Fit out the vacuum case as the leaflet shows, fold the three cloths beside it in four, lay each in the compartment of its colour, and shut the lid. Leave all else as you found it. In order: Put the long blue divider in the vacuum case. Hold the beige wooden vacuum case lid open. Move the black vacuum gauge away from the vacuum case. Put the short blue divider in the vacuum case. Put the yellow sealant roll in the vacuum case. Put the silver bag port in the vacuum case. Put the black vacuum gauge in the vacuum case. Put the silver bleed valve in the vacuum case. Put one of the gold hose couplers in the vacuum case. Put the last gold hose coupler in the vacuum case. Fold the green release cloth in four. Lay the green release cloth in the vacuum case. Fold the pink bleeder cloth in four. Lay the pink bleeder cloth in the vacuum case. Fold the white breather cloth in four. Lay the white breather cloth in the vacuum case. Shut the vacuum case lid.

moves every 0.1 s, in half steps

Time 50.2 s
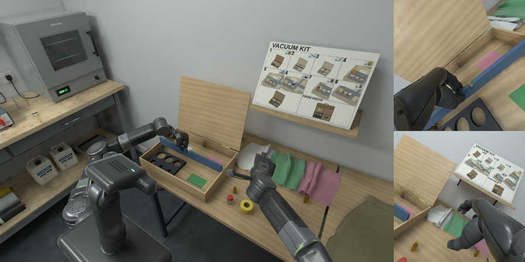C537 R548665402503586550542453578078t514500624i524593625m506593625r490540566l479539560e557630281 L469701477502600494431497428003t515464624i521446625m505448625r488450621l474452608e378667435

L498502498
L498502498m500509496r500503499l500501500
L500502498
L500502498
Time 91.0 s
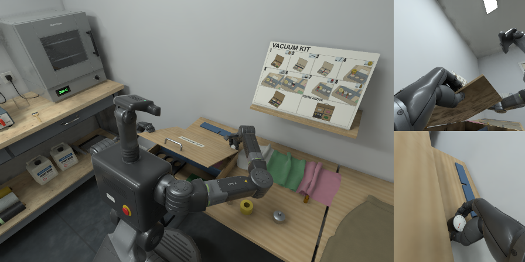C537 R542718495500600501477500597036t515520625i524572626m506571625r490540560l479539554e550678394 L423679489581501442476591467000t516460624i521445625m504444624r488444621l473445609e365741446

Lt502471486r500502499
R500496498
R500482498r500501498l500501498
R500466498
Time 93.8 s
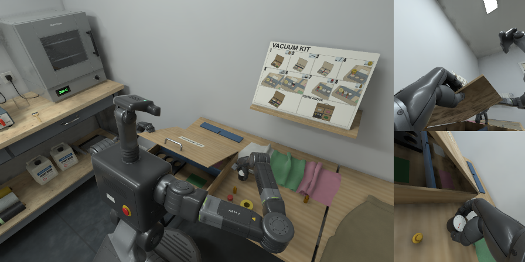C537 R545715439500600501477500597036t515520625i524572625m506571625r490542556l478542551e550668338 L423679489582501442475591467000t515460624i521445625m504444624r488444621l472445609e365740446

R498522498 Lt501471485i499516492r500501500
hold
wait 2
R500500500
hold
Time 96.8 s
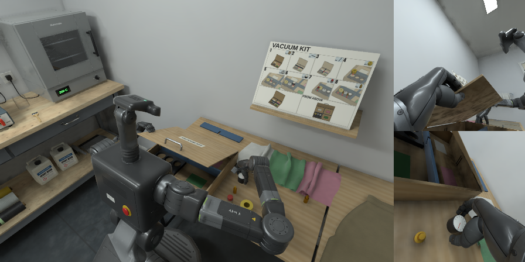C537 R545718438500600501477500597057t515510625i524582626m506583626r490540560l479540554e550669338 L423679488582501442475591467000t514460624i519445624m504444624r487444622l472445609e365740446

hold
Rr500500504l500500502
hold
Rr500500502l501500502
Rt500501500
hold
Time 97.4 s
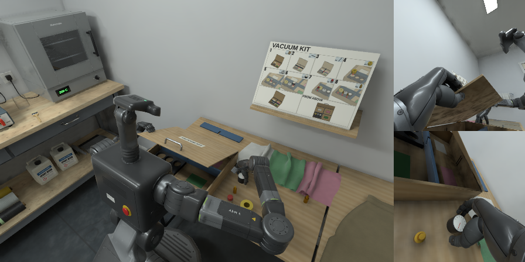C537 R545718438500600501477499597059t515510625i524583626m506584626r490540566l479540559e550669338 L423679489582501442475591467000t515460624i520445624m504444624r487444621l472445609e365740446

R498490502l500499501
R498468502
R498448502
R500438502
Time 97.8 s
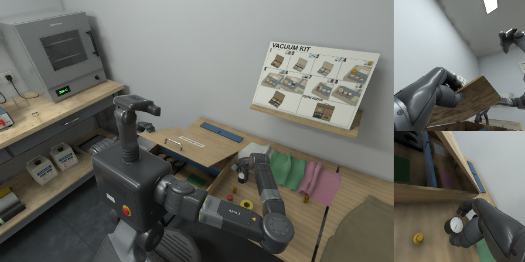C537 R545713439500600501477499597058t515510625i524583626m506584626r490540566l478539560e550668338 L423679489582501442475591467000t515460624i520445624m504444624r487444621l472445609e365740446

R498448500
R500470500
hold
hold
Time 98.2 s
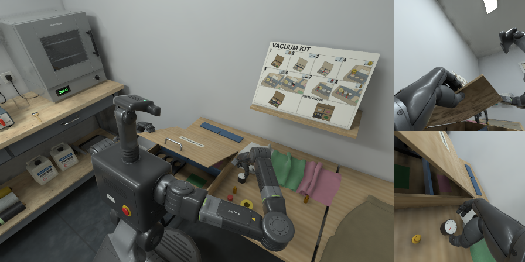C537 R545706439500600501477499597058t515510625i524583626m506584626r490540566l478539560e550668339 L423679489582501442475591467000t515460624i520445624m504444624r487444621l472445609e365740446

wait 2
Lt502472486r500501500l502502499
R498500502
R498500504
hold
Lr500503499
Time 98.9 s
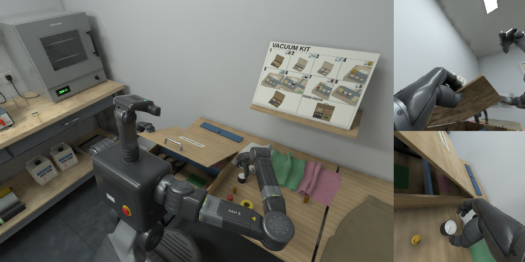C537 R545706439500600501477500597058t515510625i524583626m506584626r490540566l478539560e550668339 L423679489582501442475591467000t515460624i520445624m504444624r487444622l472445609e365740446

hold
hold
R498472506500504500500t500495500i500505500m500505500
R500446510500510500500
R500432516500512500500
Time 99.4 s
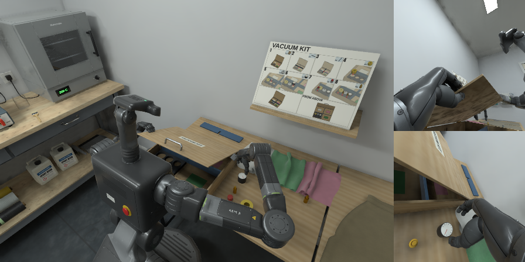C537 R545699440500600501481499598066t515506625i524587626m506588626r490540566l478539560e551667341 L423679489582501442475591467000t515460624i520445624m504444624r487444622l472445609e365740446

R498434516498512500500i500502500
R498434516500512500500
R498438522500514500500 L500498500500500500500
R488456544500518500500
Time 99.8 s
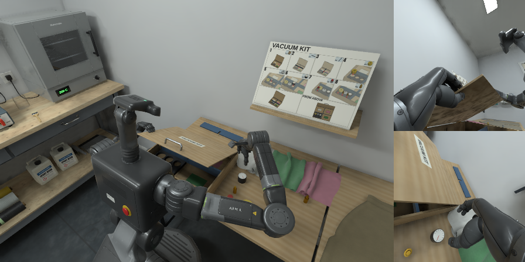C537 R545686445500600501491499600068t515505625i524589626m506588626r490540566l478539560e553666347 L423679489582501442475591467000t515460624i520445624m504444624r487444622l472445609e365740446

R478472566500520500500e516494574
R472482580500522500500
R474482580500522500500 Ll500502499
R474482582500522500500
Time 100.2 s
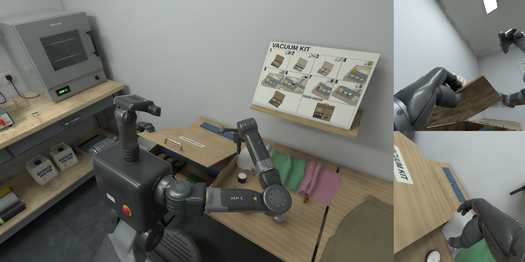C537 R540683461500600500506500600068t515505625i524589626m506588626r490540566l478539560e556665364 L423679489581501442475591467000t515460624i520445624m504444624r487444622l472445609e365741446

R474484582500522498500
R474496586500522498500
R474508584500520498500
R474516586502518500500
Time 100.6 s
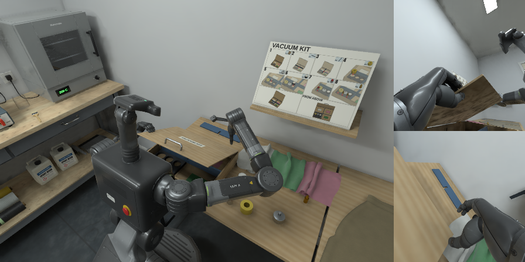C537 R534683479500600499522501598068t515505625i524589626m506588626r490540566l478539560e555664384 L423679489581501442475591467000t515460624i520445624m504444624r487444622l472445608e365741446

R474516586502518500500
R474518586502520500500e472494582
R472518584500520498500
R472518586500520498500
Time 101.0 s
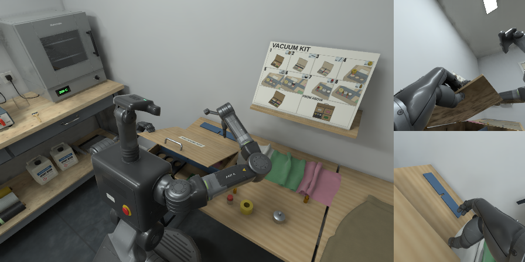C537 R529687497500600499535501594068t515505625i524589626m506588626r490540566l478539560e549663402 L423679489581501442475591467000t515460624i520445624m504444624r487444622l472445608e365740446

R474520586502518500500
R482526586502518500500
R492534584502518498500
R496540586502518498500
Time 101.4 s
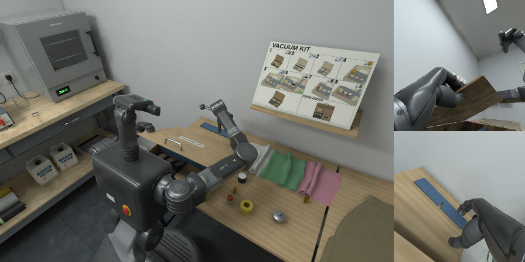C537 R526693516500600500547500588068t515505625i524589626m506588626r490540566l478539560e539664418 L423679489581501442475591467000t515460624i520445624m504444624r487444622l472445608e365740446

R498540584502518500500
R496542584502518500500
R496540582502518498500
R496536574502516498500
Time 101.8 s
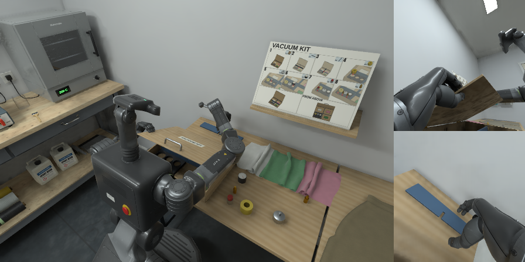C537 R526699527500600500555500584068t515505625i524589626m506589626r490540566l478539560e529665430 L423679489581501442475591467000t515460624i520445624m504444624r487444622l472445608e365740446

R502498498500500500500
hold
hold
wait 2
L500504492504500498500
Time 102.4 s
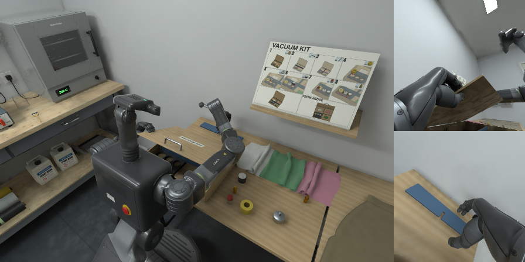C537 R526699528500600499555501584068t515505625i524589626m506589626r490540566l478539560e528665430 L423679489581501442475591467000t515460624i520445624m504444624r487444622l472445608e365740446

L496514490506500496500
L494526486510500492500
L492532484514500490500
L494536486516500488500
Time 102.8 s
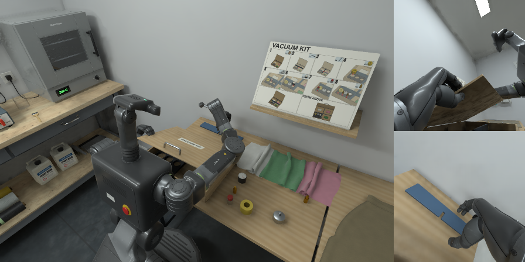C537 R526699528500600499555501584068t515505625i524589626m506589626r490540566l478539560e528665430 L421684487582501442480594473000t515460624i520445624m504444624r487444622l472445608e367741443

L494538486516500490500
L496532488512500492500r501504499e504502490
L498526490510500494500e492500494
L500516494506500496500e486498498
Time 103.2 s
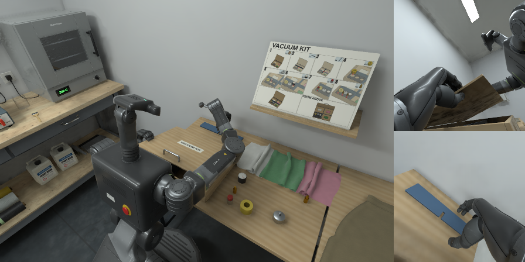C537 R526699528500600499555501584068t515505625i524589626m506589626r490540566l478539560e528665430 L420691485582501442487598482000t515460624i520445624m504444624r487445622l472445608e369742440

L500506496504500498500e484496500
L502500496e488496502
hold
hold
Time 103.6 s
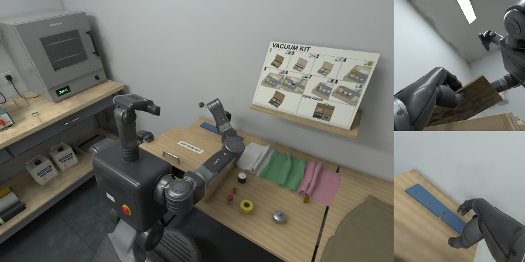C537 R526699528500600499555501584068t515505625i524589626m506589626r490540566l478539560e528665430 L420693485582501442488598484000t515460624i520445624m504444624r487445622l472445608e367741440

hold
R504508510502504500500
R508518522502506500500
R510524526500508500500
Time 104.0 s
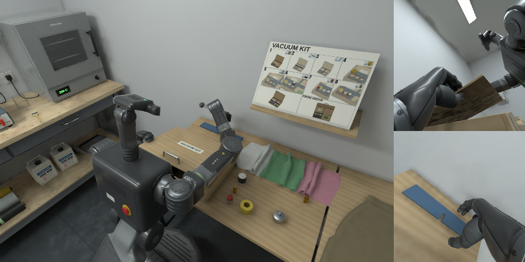C537 R527702531500600500557500582068t515505625i524589626m506589626r490540566l478539560e526666432 L420693485582501442488598484000t515460624i520445624m504444624r487445622l472445608e366741440

R510522526500508500500
R510522526502508500500
R512522526502508500500
R512522528502508498500e456494528
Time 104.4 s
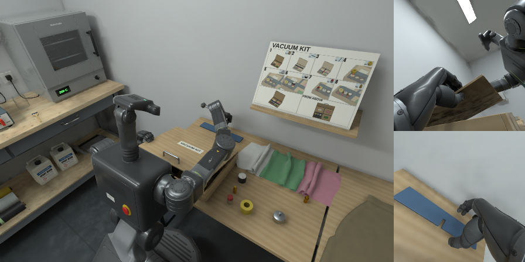C537 R529707537499600500562501579068t515505625i524589626m506589626r490540566l478539560e519666437 L420693485582501442488598484000t515460624i520445624m504444624r487445622l472445608e366741440

R508522526502506498500e454490528
R506526516502504500500e468498518
R504536504
R502540498 Lt503471486i500514494r501505498l501501500
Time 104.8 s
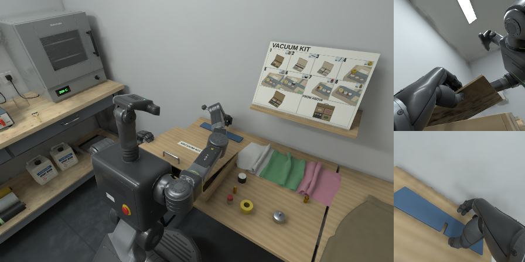C537 R530714540500600500563500577068t515505625i524589626m506589626r490540566l478539560e513666441 L420693485582501442488598484000t515460624i520445624m504444624r487445622l472445608e367741440

R502536498
R500520498
R500506498
hold
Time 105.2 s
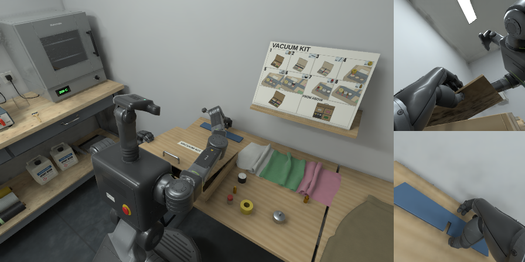C537 R530718540500600500563500577068t515505625i524589626m506589626r490540566l478539560e512669441 L420693485582501442488598484000t515460624i523445624m504444624r488445622l472445609e366741440

hold
R500498496
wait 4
R502496494
R502494492
R502496494
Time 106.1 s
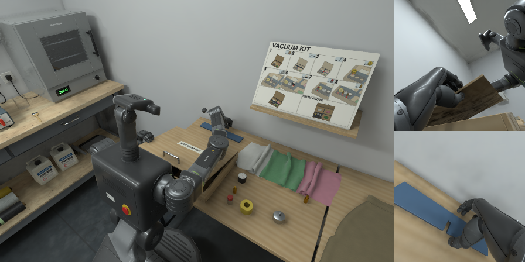C537 R530718540500600500564500577068t515505625i524589626m506589626r490540566l478539560e513669441 L420693485582501442488598484000t515460624i523445624m504444624r488445622l472445609e366741440

hold
hold
hold
R500498496t500502500i500498500m500498500
R500500496t500503500 Lt504471486i497514494m500505498
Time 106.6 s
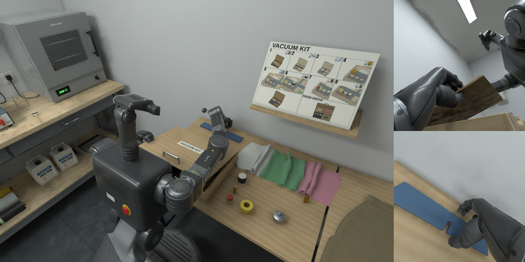C537 R530718540500600500563500577067t515506625i524588626m506588626r490540566l478539560e513669441 L420693485582501442488598484000t515460624i523445624m504444624r488445622l472445609e366741440

R500504496t500499500i500501500m500499500
R500504498t500501500i500499500m500498500
R500504498t501509500i499496500m500495499r500500498l501501498
R502504496t500501500i500498500m500500499r500499500l501500500
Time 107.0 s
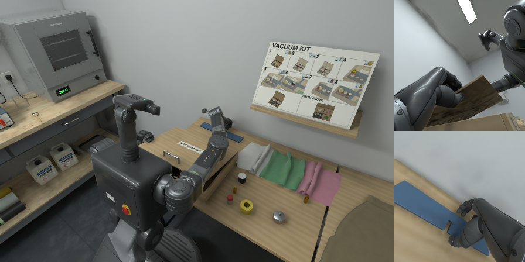C537 R530719540500600500563500577059t515511625i524585626m506584625r490540565l479539559e513670441 L420693485582501442488598484000t515460624i520445624m503444624r488445622l472445609e366741440

R502506496m500501500r500500501
R502506496r500500501l500500501
R500504498
R500504496
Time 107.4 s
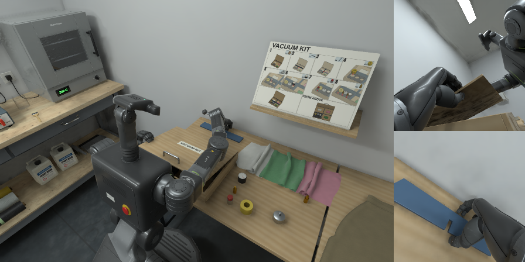C537 R530721540500600500564500577063t515507625i524586626m506586625r490540566l479539559e513671441 L420693485582501442488598484000t515460624i520445624m503444624r488445622l472445609e367741440

R500504496
R502504496
R502508496
R500498496 L502496498
hold
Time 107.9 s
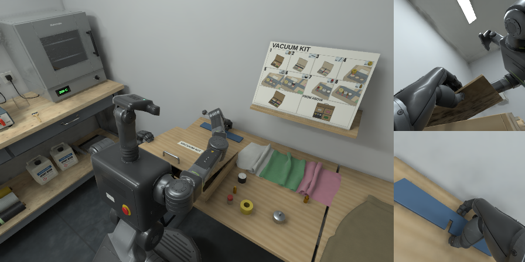C537 R530721540500600501563500577064t515507625i524586626m506587625r490540566l479539559e513671440 L420693485582501442488598484000t515460624i520445624m503444624r488445622l472445609e367741441

R502498498
L500496498500500500500
hold
Rm500501501
Rt500503500i500496500m500496501
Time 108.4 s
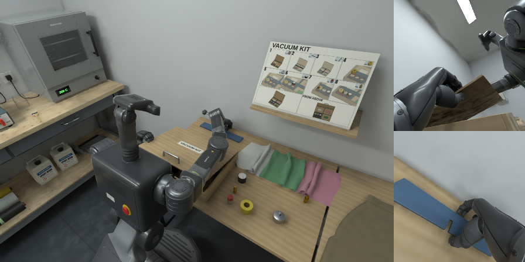C537 R530721540500600501563500577063t515507625i524586626m506586625r490540566l479539559e512671441 L420693485582501442488598485000t515460624i520445624m503444624r488445622l472445609e367741441

Rt500504500m500495500
Ri500496500 L502498496
Rt500503500i500495500m500494500
Rt500503500m500495500
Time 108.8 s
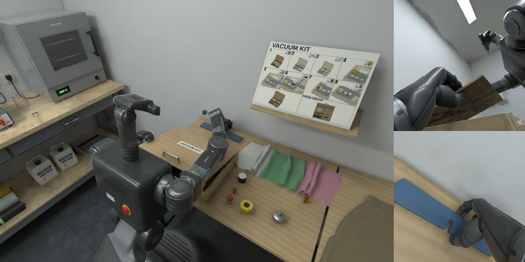C537 R531721540500600501563500577055t515511625i524581626m506581625r490540566l479539559e512671441 L420693485582501442488598485000t515460624i520445624m503444624r488445622l472445609e367741441

Ri500495500m500495500
R500500496t500498500i500500499m500498500
Rt500509499i499495499m500496499r500500499l500500499
Rt501522497i499490499m500490498r500500497l500500497
Rt502534493i498484498m500485496l501500497
R500502496t502532493r500500497
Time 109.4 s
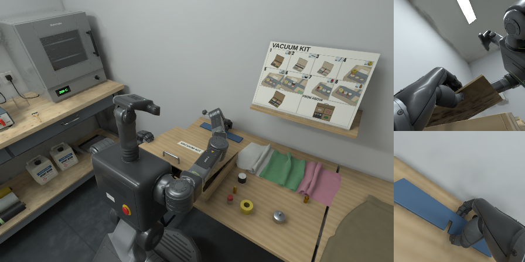C537 R530721540500600501563500577050t515513624i524578625m506578625r490540564l479539557e513671441 L420693485582501442488598485000t515460624i520445624m503444624r488445622l472445609e367741440

Rt503533492i499482497m499483496r500500497l501501498
Rl501501498
R500500498r500500497l500500498
Rr500500497l500500498
hold
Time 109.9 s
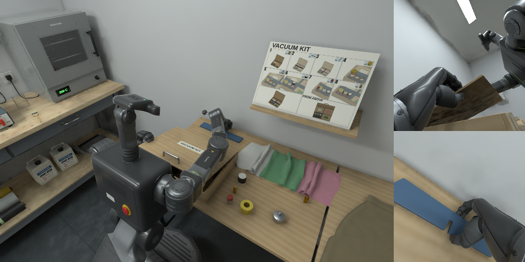C537 R530721540500600501564500577050t515513624i524578625m506578625r490540560l479540554e512671441 L420693485582501442488598485000t515460624i520445624m503444624r488445622l472445609e367741441

Rr500501497l500501498
Lr501506497
R500502496
Rr500501499l500501499
R500500496
hold
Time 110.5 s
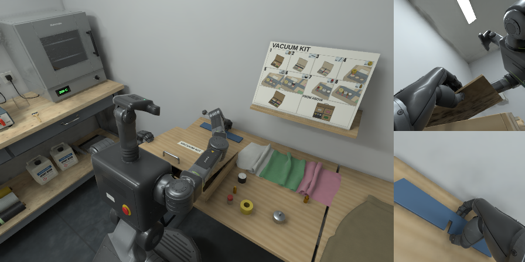C537 R530721540500600501563499577050t515513624i524578625m506578625r490542556l478542551e513671440 L420693485582501442488598485000t515460624i520445624m503444624r488445622l472445609e367741441

Rr499501499
hold
hold
R500502496
hold
hold
hold
hold
R500500496
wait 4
R500502498
hold
hold
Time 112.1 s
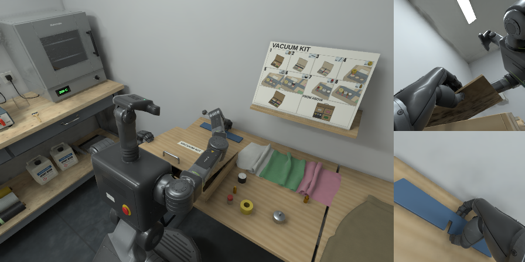C537 R530721540500600501563499577050t515513624i524578625m506578625r490542556l478542551e512671441 L420693485582501442488598485000t515460624i520445624m503444624r488445622l472445609e367741441

R500496496
R500490494
R500484494
R498480496
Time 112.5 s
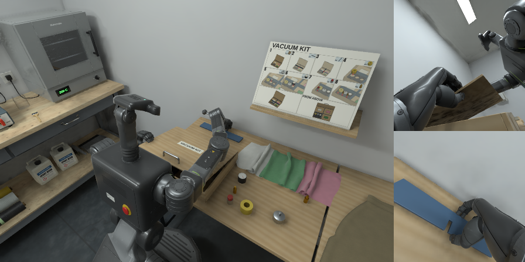C537 R530720539500600500564500577050t515513624i524578626m506578625r490542556l478542551e513671440 L420693485582501442488598485000t515460624i520445624m503444624r488445622l472445609e367741441

R498482496
R498482496
R500482496e500484502
R500482496e502480502
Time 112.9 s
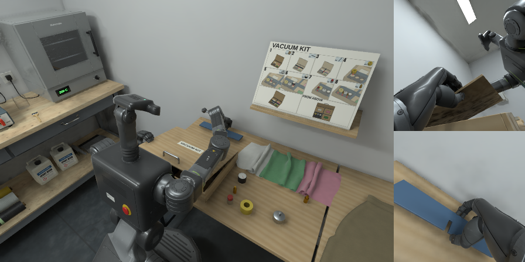C537 R530717539500600500563500577050t515513624i524578626m506578625r490542556l478542551e514669440 L420693485582501442488598485000t515460624i520445624m503444624r488445622l472445609e367741440

R502482496 Lm501506497r500505498l500501500
R500484494
R500482496
R500482496
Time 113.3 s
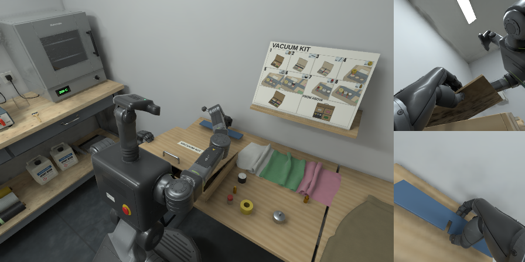C537 R530714539500600500564500577050t515513624i524578626m506578625r490542556l478542551e515666440 L420693485582501442488598485000t515460624i520445624m504444624r487445622l472445609e367741440

hold
R500494496
hold
hold
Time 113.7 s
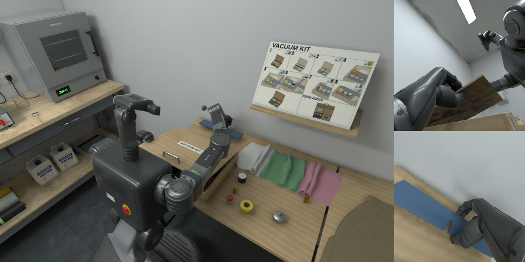C537 R530713539500600500563500577050t515513624i524578626m506578625r490542556l478542551e515666440 L420693485582501442488598485000t515460624i520445624m504444624r487445622l472445609e367741440

R498478490
R498458484
R498446482
R500448482
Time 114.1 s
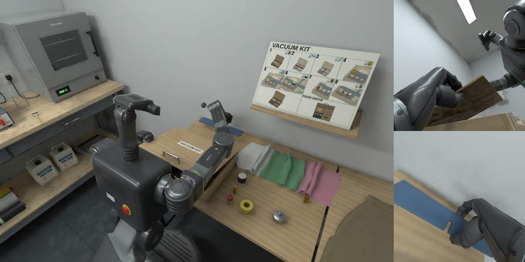C537 R529705537500600501564500577050t515513624i524578626m506578625r490542556l478542551e519663438 L420693485582501442488598485000t515460624i520445624m504444624r487445622l472445609e367741440

R498450482498498500500
R498452482
R496450482
R498450480
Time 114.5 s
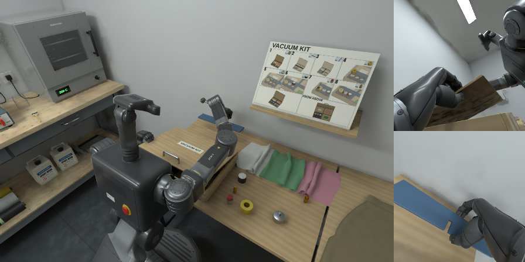C537 R529697534500600500563500578050t515513624i524578626m506578625r490542556l478542551e522659436 L420693485582501442488598485000t515460624i520445624m504444624r487445622l472445609e367741440

R500450480500498500500
R500452478
R508468462e534482470
R514480442
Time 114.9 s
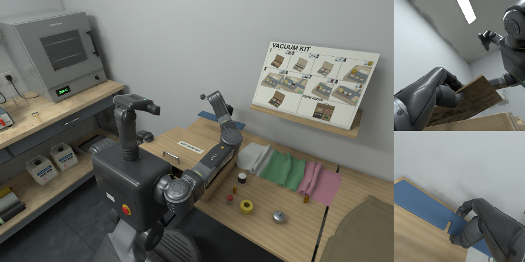C537 R530688527500600500562500578050t515513624i524578626m506578625r490542556l478542551e526655432 L420693485582501442488598485000t515460624i520445624m504444624r487445622l472445609e367741440

R520490430500500500500
R518490432502498500500
R516492432
R516492430
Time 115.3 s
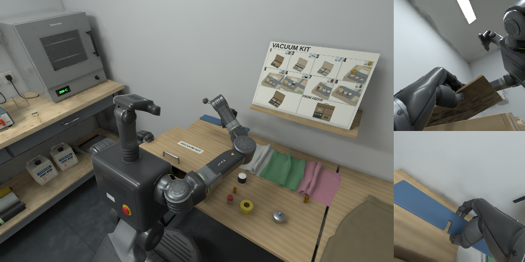C537 R533686513501600501562499579050t515513624i524578626m506578625r490542556l478542551e538655420 L420693485582501442488598485000t515460624i520445624m504444624r487445622l472445609e367741441

R516490432500498500500
R516490432
R516490430
R516490430e532496440
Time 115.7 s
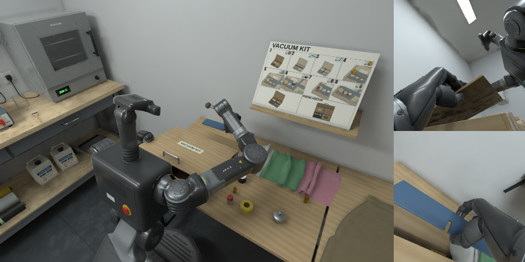C537 R536685499501600501561498579050t515513624i524578626m506578625r490542556l478542551e546656407 L420693485582501442488598485000t515460624i520445624m504445624r487445622l472445609e367741441

R518488430500498500500
R518488432
R518490430
R516490430500498500500
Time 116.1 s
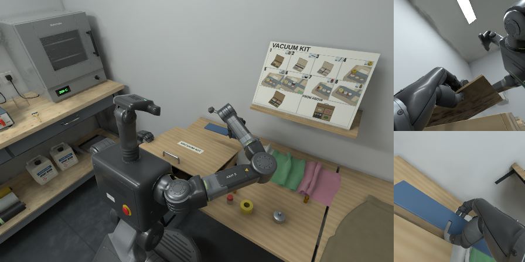C537 R540683485502600502560497580050t515513624i524578626m506578625r490542556l478542551e552656394 L420693485582501442488598485000t515460624i520445624m504445624r487445622l472445609e367741441

R518490430
R518490432502500500500
R522492434502500500500
R526496434e510500430
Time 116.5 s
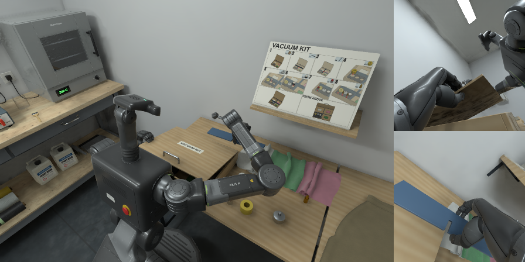C537 R544682471502600503560496580050t515513624i524578626m506578625r490542556l478542551e555657380 L420693485582501442488598485000t515460624i520445624m504445624r487445622l472445609e367741441

R528498436e508500426
R528498434502500500500 Lm500505498
R528498434502500498500
R526496434
